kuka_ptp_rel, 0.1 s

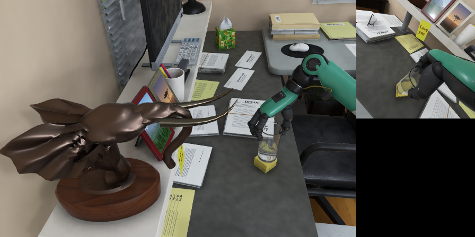R joints -50 -13 126 31 -92 -52, 211 338 176, -1 0 -100, -32 95 0, 65, tips 21 13 153, 30 98 154, 6 99 154. Camera -570 486 844, 77 18 -61, 16 -98 -8

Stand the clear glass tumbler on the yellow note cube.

PTP_REL {A1 0.34, A2 0.25, A3 -0.32, A4 0.13, A5 -0.10, A6 -0.31}
GRIP(50.2)
